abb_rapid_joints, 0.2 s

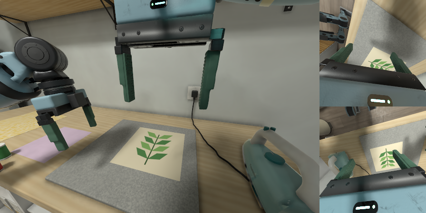R joints 169 -5 -76 60 -57 115 -102, 427 67 275, 0 0 -100, 0 100 0, 110. L joints 150 65 -76 105 117 -111 -25, 461 331 138, 1 -18 -98, 96 26 -4, 110. Torso joints 203. Camera 267 26 319, 90 26 -34, 28 -96 0
T_ROB_R: MoveAbsJ [169.5,-5.2,-76.0,60.4,-56.5,115.3,-101.6], vmax, fine, tool0;
T_ROB_R: g_MoveTo 110.0;
T_ROB_L: MoveAbsJ [150.3,64.7,-76.2,105.0,116.7,-110.7,-25.2], vmax, fine, tool0;
T_ROB_L: g_MoveTo 110.0;
Set_torso [202.6];

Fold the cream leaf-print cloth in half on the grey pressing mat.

T_ROB_R: MoveAbsJ [169.4,-5.1,-76.1,60.6,-56.6,115.1,-101.5], vmax, fine, tool0;
T_ROB_L: MoveAbsJ [155.7,59.4,-82.3,103.8,117.0,-110.5,-28.9], vmax, fine, tool0;
Set_torso [203.5];
